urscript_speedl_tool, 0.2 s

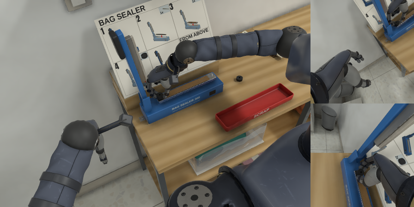R -72 720 685, 0 100 0, -96 0 29, 21, tips 17 30 124, 24 66 126, 6 65 125, -10 40 58, -22 40 53. L -236 626 409, 0 100 0, 41 0 -91, 70, tips 15 -4 125, 24 -89 126, 6 -89 125, -10 -40 66, -22 -39 60. Base. Camera 810, -9 74 66, 99 12 0

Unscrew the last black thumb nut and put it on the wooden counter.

speedl(in_tool([0.001, 0.001, 0.005, -0.01, -0.02, 1.39]), a=5) # right
rq_move(183) # right
set_thumb([0.002, -0.017, 0.001]) # right
set_index([0.001, 0.019, 0.001]) # right
set_middle([0.000, 0.017, 0.001]) # right
set_ring([0.000, 0.000, 0.000]) # right
set_little([0.000, 0.000, 0.000]) # right
speedl(in_tool([0.000, 0.000, 0.000, 0.00, 0.00, 0.00]), a=5) # left
rq_move(68) # left
set_thumb([0.000, 0.000, 0.000]) # left
set_index([0.000, 0.000, 0.000]) # left
set_middle([0.000, 0.000, 0.000]) # left
set_ring([0.000, 0.000, 0.000]) # left
set_little([0.000, 0.000, 0.000]) # left
set_base([0.000, 0.000, 0.00])
